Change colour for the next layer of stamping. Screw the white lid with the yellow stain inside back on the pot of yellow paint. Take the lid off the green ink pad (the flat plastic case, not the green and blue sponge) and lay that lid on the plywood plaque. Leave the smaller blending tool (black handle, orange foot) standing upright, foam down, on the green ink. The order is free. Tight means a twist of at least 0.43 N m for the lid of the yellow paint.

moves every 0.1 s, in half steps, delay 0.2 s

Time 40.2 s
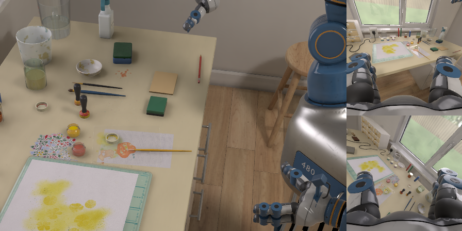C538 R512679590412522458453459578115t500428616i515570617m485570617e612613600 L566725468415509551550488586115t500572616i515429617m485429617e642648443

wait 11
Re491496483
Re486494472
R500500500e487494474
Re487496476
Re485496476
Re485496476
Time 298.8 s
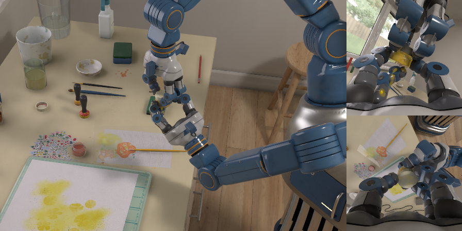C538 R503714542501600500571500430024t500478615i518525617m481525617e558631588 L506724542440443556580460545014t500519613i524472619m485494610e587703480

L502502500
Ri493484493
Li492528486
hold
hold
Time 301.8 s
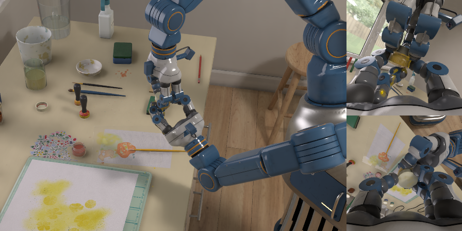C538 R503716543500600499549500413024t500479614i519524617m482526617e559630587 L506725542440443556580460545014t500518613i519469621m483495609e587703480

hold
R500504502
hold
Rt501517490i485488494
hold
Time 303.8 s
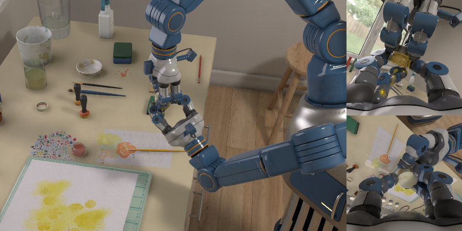C538 R503716543499600500543500409024t500478615i519523617m482527617e559630587 L506725542440443557580460544014t500519613i519469621m483495609e587703481

Rt502517490
Rt502517490 Lt499492497i497533480m505498502
Rt502517490
R500502502500506500500t502517490i480488492m506479488
R500502502500512500500t502517490
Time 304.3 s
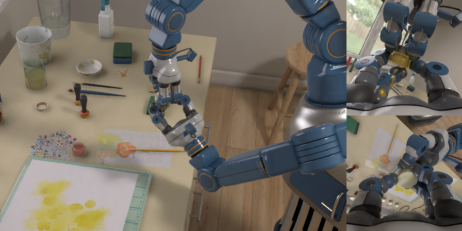C538 R503716543500600500543500409024t500478615i519523617m482527617e559630587 L506725542440443557580460544014t500519613i519469621m483495609e587703481

R500502502500516500500t502517490
R500504502500518500500t502517490
R500504502500516502500t502517490i480489493
Rt502517490
Rt502517490i479489493m505478488
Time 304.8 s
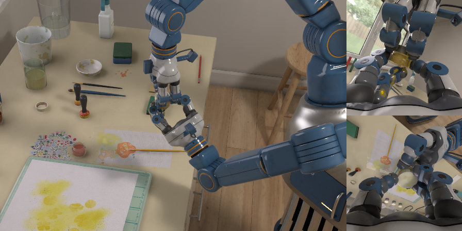C538 R503716543500600500535500406024t500478615i519522617m482527617e559630586 L506725542440443557580460544014t500519613i519469621m484495609e587703481

Rt502517490
Rt502517490
Rt502517490
Rt502517490 Lt499492497i497534479m506497502
Rt502517490
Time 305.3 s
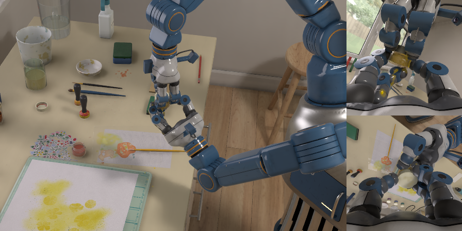C538 R503716543499600500533500406024t500478615i519522617m482527617e560630586 L506725542441443557580460544014t500519613i519469621m483495609e587703481

Rt502517490
Rt502517490
Rt502517490
Rt502517490i481488492 Lt499493497m507498501
Rt502517490
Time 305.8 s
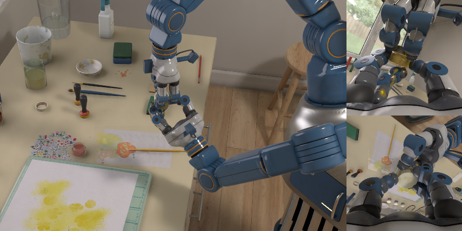C538 R503716543499600500532500405024t500478615i517523617m481527617e560630586 L506725542440443557580460545014t500518613i520470620m483495609e587703481

Rt502517490
Rt502517490
Rt502517490
Rt502517490 Lt499493497m508498501
R500502500500502500500t502517490
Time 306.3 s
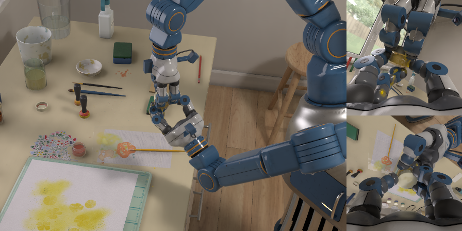C538 R503716543499600500532500405024t500478615i517523617m481527617e560630586 L506725542440443557580460545014t500518613i520470620m483495609e587703481

R500502500500494500500t502517490
R500504500500484500500t502516490 Lt500486491i495528487m501500501
R500502500500480500500t502516490
R498502500500480500500t502516491m508478488
R498502500500488500500t502516491i484486491m510479488
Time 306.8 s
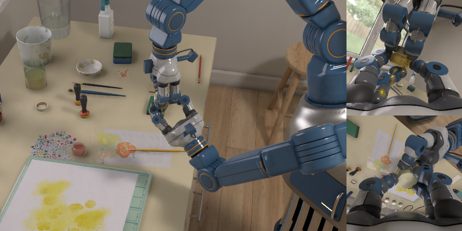C538 R503715543499600500539500408024t500479614i516524617m480526617e559630587 L506725542440443557580460545014t500519614i521471620m484494610e587703480

Rt500517490i502483491m507484493 L503498504i494530486m502502499
hold
hold
hold
hold
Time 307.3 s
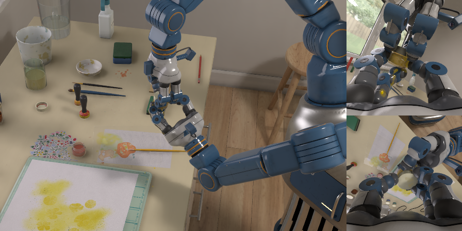C538 R503716543499600500547500412023t500479614i517524617m478525616e559630587 L506725542440443556580460545012t500516612i522469620m483495610e587703480

hold
Ri497486493
Rt500515491i496488494m507486494 Lt500490494i493528487m502499501
Rt500513493i496489495m507487495 Lt500491495i493527488m502498501
Rt500512493i496490495m507488495 Lt500492496i493526489m502497502
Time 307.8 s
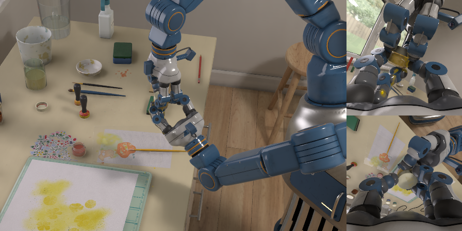C538 R503716543499600500547500412023t500479614i518523617m478525616e559630587 L506725542439443556579460546012t500516612i522469620m483495610e587703480

Rt500512494i496491496m506488496 Lt500493496i493525490
Rt500511494i497491496m506489496 Lm502497502
Rt500511495 Lt500493496i494524490m502497502
Rt500510495i497491496m506489496 Lt500494497i494523491m502496503
hold
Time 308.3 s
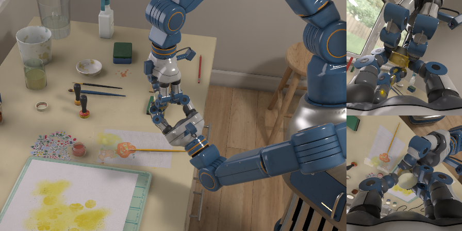C538 R503716543499600500547500412024t500478614i518523617m479526617e559630587 L506725542439443556579460546013t500517613i522470620m483494611e587703480

Ri497492496
Rm506490496 Lm501499501
hold
hold
hold
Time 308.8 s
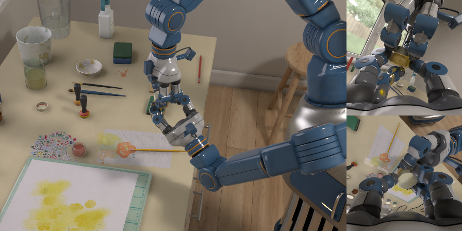C538 R503715543499600500547500412024t500478615i518523616m479526617e559630587 L506725542439443556579460546015t500518614i521470620m484491613e587703480

hold
hold
hold
hold
hold
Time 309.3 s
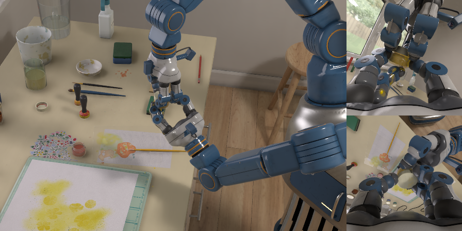C538 R503715543499600500547500412024t500478615i519523616m480526617e559630587 L506725542439443556579460546015t500518614i521470620m484491613e587703480

hold
R500498500500500500500
hold
hold
hold
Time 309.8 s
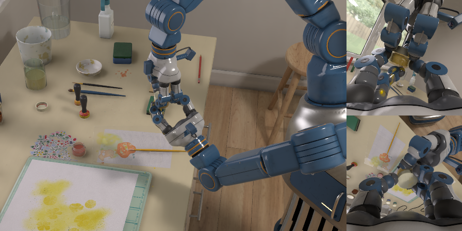C538 R503715543499600500547500412024t500478615i519523616m480526617e559630587 L506725542439443556579460546016t500519614i521471620m484491613e587703480

hold
R502502500t500505497i498496498m502494498
Rt500501500i500499500m500499500
Rt500499500i500501500m500501500
Rt500499500i500502500m500502500
